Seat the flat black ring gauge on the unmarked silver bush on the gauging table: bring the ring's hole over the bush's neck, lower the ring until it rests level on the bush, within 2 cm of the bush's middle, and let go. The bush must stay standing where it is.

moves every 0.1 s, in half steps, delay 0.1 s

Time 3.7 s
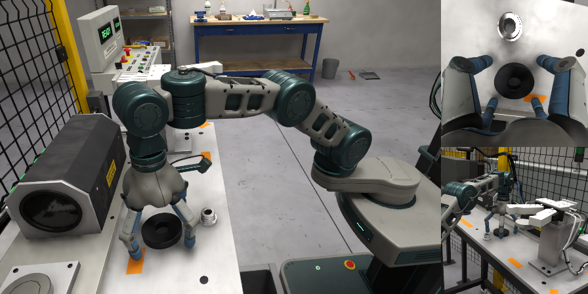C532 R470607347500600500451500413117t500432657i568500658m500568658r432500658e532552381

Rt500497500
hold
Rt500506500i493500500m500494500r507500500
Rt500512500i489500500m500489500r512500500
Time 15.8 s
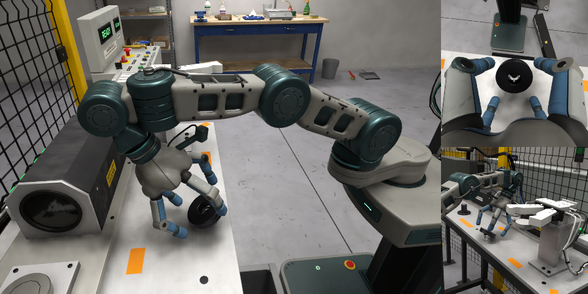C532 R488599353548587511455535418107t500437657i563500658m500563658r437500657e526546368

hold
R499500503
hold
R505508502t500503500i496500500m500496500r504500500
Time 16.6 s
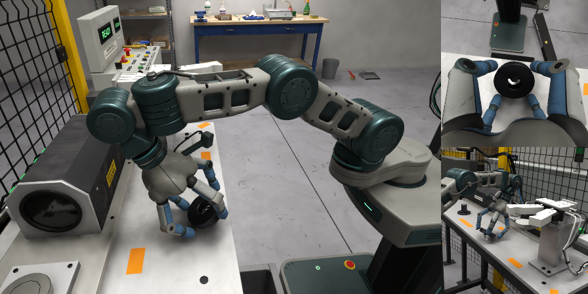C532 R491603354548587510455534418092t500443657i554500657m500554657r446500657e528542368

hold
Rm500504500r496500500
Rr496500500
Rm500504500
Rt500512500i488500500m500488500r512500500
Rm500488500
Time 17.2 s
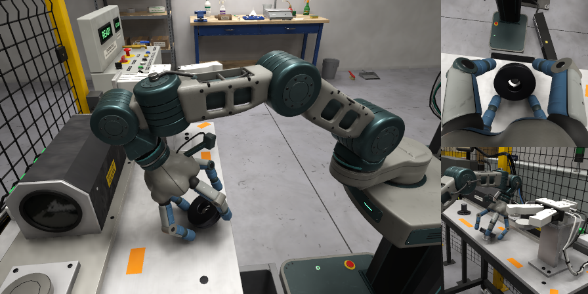C532 R491603354547587510455534418099t500440657i559500658m500558657r442500657e529540368

Rt500512500i488500500m500488500r512500500
Rt500508500i500500499m500488500r512500500
Rt500506499i490500498m500491498r508500499
Rt500518495i471500492m500473492r525500492
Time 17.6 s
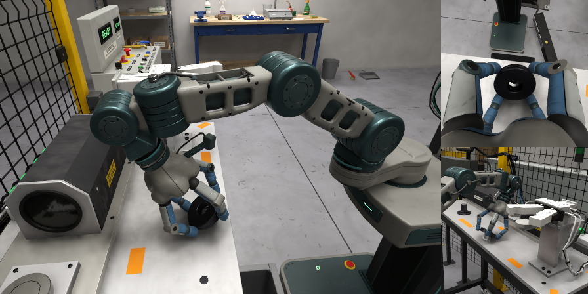C532 R491603354548587510455534418078t500451658i552500658m500547658r454500658e529540368

Rt500529489i454500482m500458481r540500482
Rt500532488i451500479m500454478r544500479
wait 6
R499496498
hold
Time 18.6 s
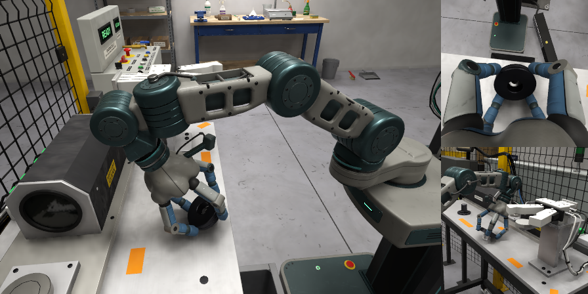C532 R491604354548587510455534418075t500452657i550500657m500546657r456500657e529540368

hold
hold
R500490500497500508500
R500482500494500519500
R504478500492500529500m501455478
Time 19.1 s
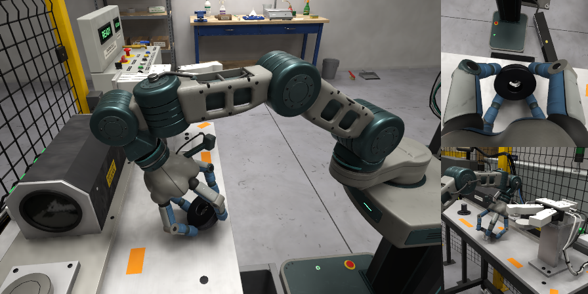C532 R491603354546588510454533417075t500452657i550500657m500546657r455500657e530539367

R506478499492500533500m501455478
R508478498493500532500m501455478
R509484500496500529500m502455478e560514449
R509492505496500529500t500530490m502455479e552536455
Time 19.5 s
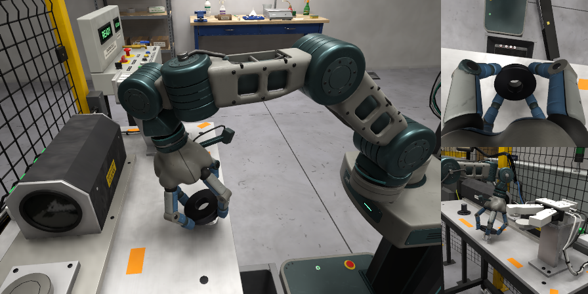C532 R491600354528596503449518416074t500452656i550500657m500546657r456500657e544532359

R512498506495498531500m502455479e556556464
R516500506495498531500m502455479
R514504506495500527500m502455479
R510506506495502522500m502455479
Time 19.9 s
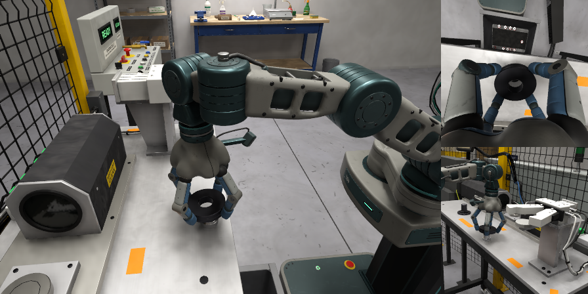C532 R492599354505600498447501415074t500453656i550500657m500546657r456500657e556543352

R506508504498500514500m502455479
R504504500499500507500m502455479
Rm502455479
R501498502m503455478
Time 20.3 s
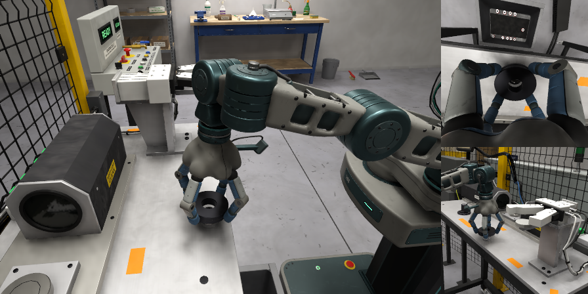C532 R494601355490599495448490415074t500453656i550500657m500546657r456500657e561553352

Rm503455478
Rm503455478
Rm503455478
Rm503455478
Rm503455478
Rm503455478
Rm503455478
R503498501m503455478
Rm503455478
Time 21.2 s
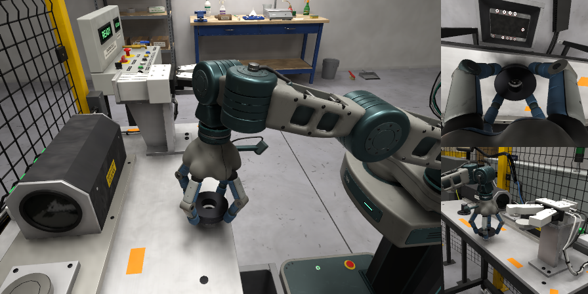C532 R494601355490599495447490416074t500453656i550500657m500546657r456500657e561553352

Rm503455478
Rm504455478
Rm504455478
R497496499503500496500m504455478
R496496497506500490500m504455478
R499498498506500490500m504455478r542500480
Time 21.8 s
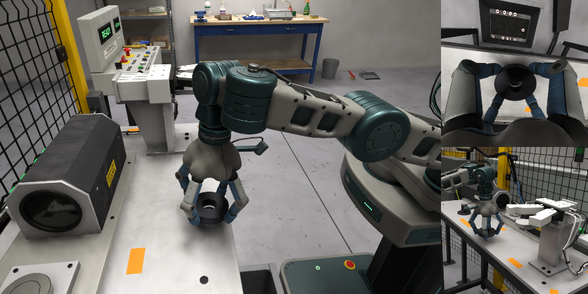C532 R494601355491599495447491415074t500453656i550500657m500546657r456500657e561552351

Rm504455478
Ri451500478m504455478
R500494500498500501500m504455478
Rm504455478
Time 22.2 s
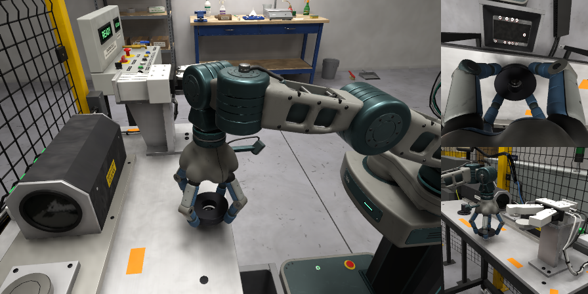C532 R494602355495600498447496415074t500453656i550500657m500546657r456500657e560549351

Ri451500479m504455478
Rm504455478
R501498502m504455478
R500500500m504455478
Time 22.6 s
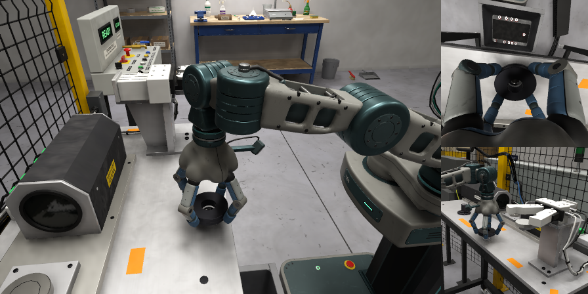C532 R493602355495600498447495415074t500453656i550500657m500546657r456500657e559549351

R502500499m504455478
Rm504455478
Rm504455479r541500481
Rm504455479
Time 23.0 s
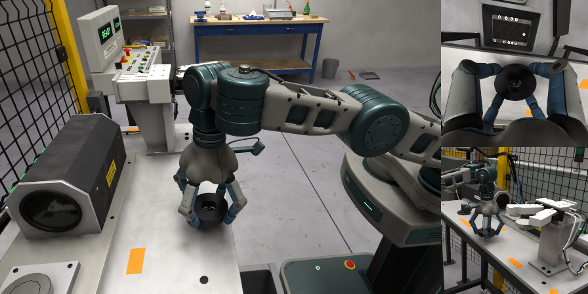C532 R493602355495600498447495415074t500453656i550500657m500546657r456500657e559550351

Rm504455478
Rm505455478
Rm505455478
Rm505455478
R501496502m505455478
Rm505455478
R500498500m505455478
Rm505455478
Rm505455478
Rm505455478
Rm505455478
Rm505455478
Rm505455478
R500502500t500525493i457500484m503461483r535500486
Rt500511498i481500496m502482495r516500496
Rt500499500i501500500m500501500r499500500
Rt500497500i503500500m500503500r497500500
Rt500496500i504500500m500504500r496500500
Rt500486500i514500500m500516500r483500500
Rt500481501i517500500m500520500r479500500
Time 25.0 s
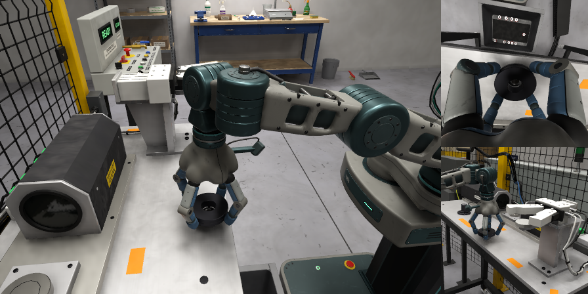C532 R493602355495600498447495415081t500449656i553500657m500549657r453500657e559550351

Rt500488501i511500500m500515500r484500500
Ri504500500m500507500
Rm500501500r498500500
Ri499500500
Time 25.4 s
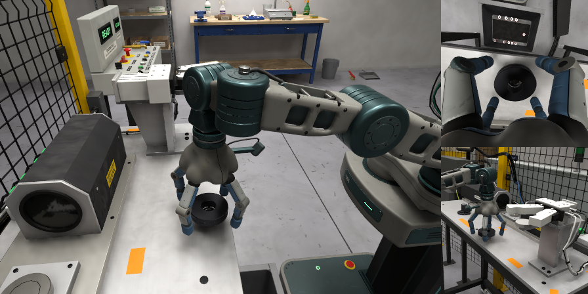C532 R493602355495600498447495415113t500434658i567500658m500566658r434500657e559550351

R501480502501500497500
R501454502
R501428502503500496500
R505412502502500495500
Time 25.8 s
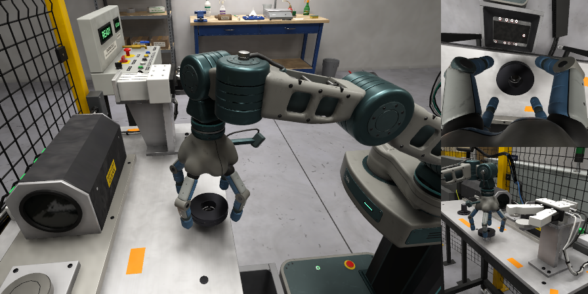C532 R494596355497600498447497415113t500434658i566500658m500566658r434500657e559544351

R513416505502502495500
R524432508
R529456510501500497500
R529476508
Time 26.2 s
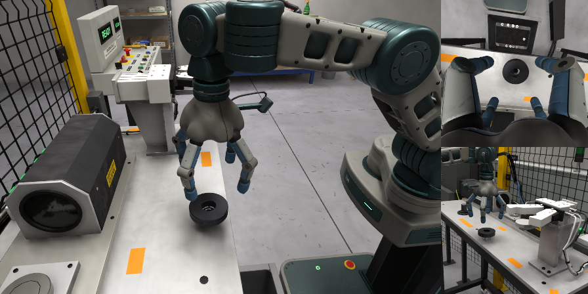C532 R497580356499600500446500416113t500434658i566500658m500566658r434500657e563525355

R517490507
hold
hold
hold
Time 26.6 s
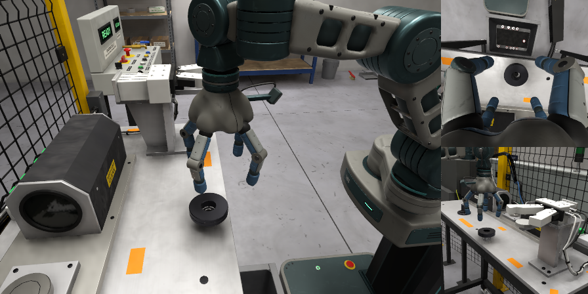C532 R501577357500600500447500415113t500434658i566500658m500566658r434500657e567521356

hold
hold
hold
hold
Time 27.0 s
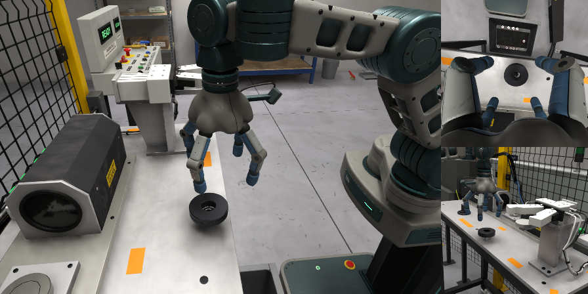C532 R501578357500600500447500415113t500434658i566500658m500566658r434500657e567521356

hold
hold
hold
hold
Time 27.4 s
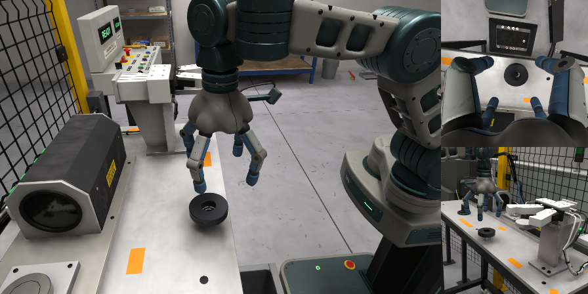C532 R501578357500600500447500416113t500434658i566500658m500566658r434500657e566521356

done
